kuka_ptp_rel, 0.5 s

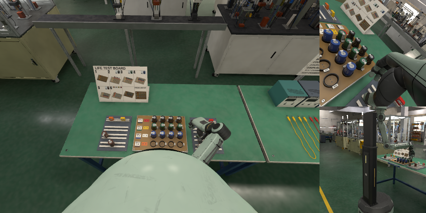R joints 43 8 92 33 -84 -64, 502 -233 115, -1 1 -100, 93 37 0, 45, tips 19 24 149, 30 88 150, 8 88 150, -14 49 80. Torso joints 809. Base. Head 0 55. Camera 102 0 978, 57 0 -82, 0 -100 0

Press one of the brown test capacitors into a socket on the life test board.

PTP_REL {A1 5.45, A2 2.28, A3 -3.57, A4 -3.23, A5 6.93, A6 8.49}
GRIP(45.5)
